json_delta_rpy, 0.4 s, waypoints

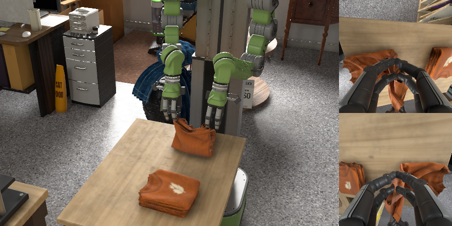R 446 -70 159, 19 7 -98, -98 1 -19, 0, tips 18 -4 147, 18 5 148, -18 6 144, -18 -8 145. L 441 102 156, 20 -7 -98, 98 1 20, 0, tips 19 3 147, 18 -6 148, -18 -4 145, -18 11 147. Base. Camera 1822 387 1024, -82 -28 -50, -33 94 1

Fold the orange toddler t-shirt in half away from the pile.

{"right": {"position": {"x": -60.5, "y": -1.6, "z": -15.9}, "rotation": {"roll": 0.1, "pitch": -4.0, "yaw": -0.5}, "thumb": {"thumb_x": 0.0, "thumb_y": 27.2, "thumb_z": -18.4}, "index": {"index_x": 0.0, "index_y": -40.8, "index_z": -29.7}, "middle": {"middle_x": 0.0, "middle_y": -32.4, "middle_z": -21.1}, "ring": {"ring_x": 0.0, "ring_y": 33.8, "ring_z": -22.2}}, "left": {"position": {"x": -61.8, "y": -2.6, "z": -15.2}, "rotation": {"roll": -0.2, "pitch": -3.9, "yaw": 0.1}, "thumb": {"thumb_x": -0.1, "thumb_y": -28.8, "thumb_z": -19.3}, "index": {"index_x": 0.0, "index_y": 39.7, "index_z": -28.6}, "middle": {"middle_x": 0.0, "middle_y": 34.1, "middle_z": -24.1}, "ring": {"ring_x": 0.0, "ring_y": -38.1, "ring_z": -25.1}}}
